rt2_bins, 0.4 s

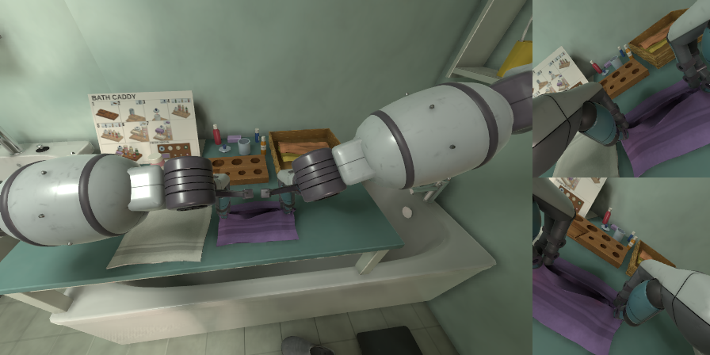R 616 -108 76, 2 0 -100, 100 1 2, 1, tips 22 43 154, 31 63 155, 5 64 154. L 613 82 78, 2 1 -100, -100 -1 -2, 0, tips 22 -46 154, 30 -64 155, 6 -62 154. Base. Head -6 41. Camera 240 -8 526, 75 -7 -66, -10 -100 0

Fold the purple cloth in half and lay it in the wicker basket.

0 129 129 138 128 128 128 255 128 128 128 128 128 128 128 128 128 128 129 137 128 128 128 255 128 128 128 128 128 128 128 128 128 128 128 128 128 128
